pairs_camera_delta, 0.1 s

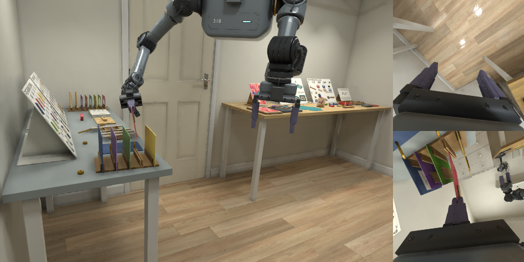R -273 -95 1091, 26 45 -85, 96 -17 20, 1. L 218 -15 740, -6 96 27, 95 14 -28, 94. Base. Camera 397, 6 -96 -27

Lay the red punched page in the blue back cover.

R: position x=-2 y=-12 z=+13 rotation rx=-3.0 ry=+7.3 rz=-4.7 grip=-1 | L: position x=+0 y=+0 z=+0 | base forward=+0 left=+0 turn_left=+0.0
